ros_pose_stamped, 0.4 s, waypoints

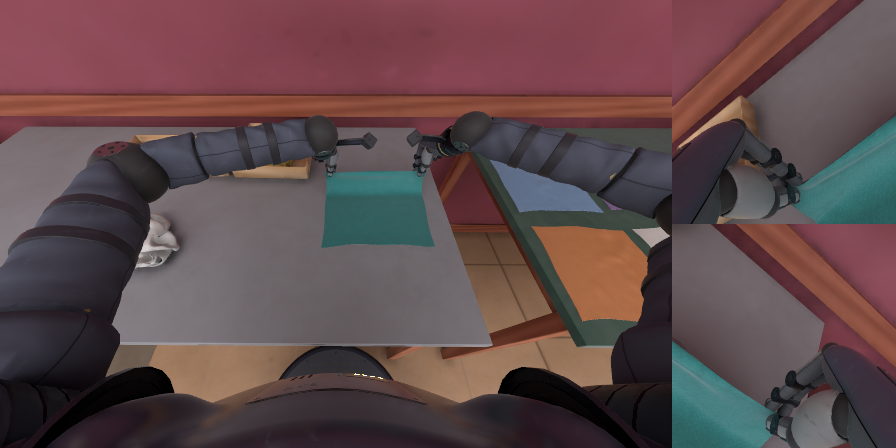R 639 -244 80, 5 0 -100, 100 4 5, 0, tips 16 35 125, 25 48 125, 7 49 126, -10 43 56, -22 42 51. L 632 17 80, 7 0 -100, -100 0 -7, 0, tips 15 -39 126, 24 -51 126, 7 -52 127, -10 -43 56, -22 -42 51. Base. Head 0 54. Camera 124 0 521, 58 0 -81, 0 -100 0
right_pose: {position: {x: 0.6386, y: -0.2442, z: 0.0796}, orientation: {x: 0.694, y: 0.720, z: 0.018, w: 0.016}}
right_gripper: {position: 0.0000}
right_thumb: {thumb_x: 0.0157, thumb_y: 0.0349, thumb_z: 0.1252}
right_index: {index_x: 0.0247, index_y: 0.0481, index_z: 0.1248}
right_middle: {middle_x: 0.0075, middle_y: 0.0492, middle_z: 0.1264}
right_ring: {ring_x: -0.0105, ring_y: 0.0431, ring_z: 0.0558}
right_little: {little_x: -0.0220, little_y: 0.0418, little_z: 0.0509}
left_pose: {position: {x: 0.6325, y: 0.0172, z: 0.0800}, orientation: {x: -0.706, y: 0.707, z: -0.025, w: 0.024}}
left_gripper: {position: 0.0000}
left_thumb: {thumb_x: 0.0148, thumb_y: -0.0392, thumb_z: 0.1259}
left_index: {index_x: 0.0243, index_y: -0.0505, index_z: 0.1258}
left_middle: {middle_x: 0.0072, middle_y: -0.0518, middle_z: 0.1267}
left_ring: {ring_x: -0.0097, ring_y: -0.0432, ring_z: 0.0557}
left_little: {little_x: -0.0219, little_y: -0.0415, little_z: 0.0509}
base: {forward: 0.0000, left: 0.0000, turn_left: 0.000}
head: {pan: 0.001, tilt: 0.948}

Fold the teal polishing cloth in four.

right_pose: {position: {x: 0.5932, y: -0.2442, z: 0.0979}, orientation: {x: 0.694, y: 0.719, z: 0.033, w: 0.032}}
right_thumb: {thumb_x: 0.0165, thumb_y: 0.0494, thumb_z: 0.1206}
right_index: {index_x: 0.0225, index_y: 0.0432, index_z: 0.1230}
right_middle: {middle_x: 0.0059, middle_y: 0.0425, middle_z: 0.1230}
right_ring: {ring_x: -0.0107, ring_y: 0.0434, ring_z: 0.0556}
right_little: {little_x: -0.0215, little_y: 0.0417, little_z: 0.0511}
left_pose: {position: {x: 0.5869, y: 0.0177, z: 0.0977}, orientation: {x: -0.705, y: 0.706, z: -0.050, w: 0.049}}
left_thumb: {thumb_x: 0.0159, thumb_y: -0.0546, thumb_z: 0.1210}
left_index: {index_x: 0.0225, index_y: -0.0447, index_z: 0.1238}
left_middle: {middle_x: 0.0061, middle_y: -0.0445, middle_z: 0.1229}
left_ring: {ring_x: -0.0098, ring_y: -0.0427, ring_z: 0.0558}
left_little: {little_x: -0.0212, little_y: -0.0407, little_z: 0.0517}
base: {forward: 0.0002, left: 0.0000, turn_left: 0.000}
